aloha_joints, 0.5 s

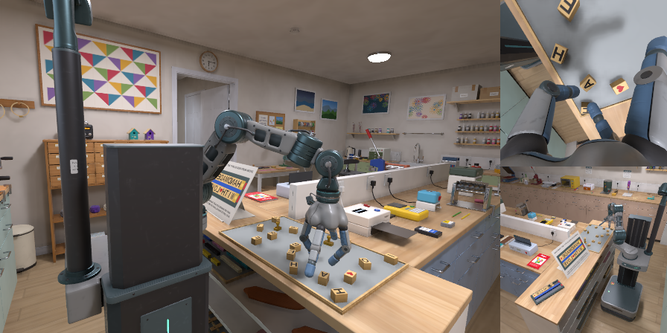R joints 115 33 29 86 -1 65 10, -381 -377 89, 0 0 -100, -93 -37 0, 27, tips 0 -23 157, 124 0 138, 0 23 157, -124 0 138. Torso joints 575. Base. Camera -773 177 417, 79 -59 -13, -60 -80 3
[2.012, 0.583, 0.506, 1.498, -0.010, 1.136, 0.176, 0.17, 0.000, -0.023, 0.157, 0.124, 0.000, 0.138, 0.000, 0.023, 0.157, -0.124, 0.000, 0.138, 0.575, 0.000, 0.000, 0.000]

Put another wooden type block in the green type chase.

[1.987, 0.586, 0.593, 1.528, -0.008, 1.019, 0.183, 0.17, 0.000, -0.022, 0.157, 0.124, 0.000, 0.138, 0.000, 0.023, 0.157, -0.124, 0.000, 0.138, 0.575, 0.000, 0.000, 0.000]
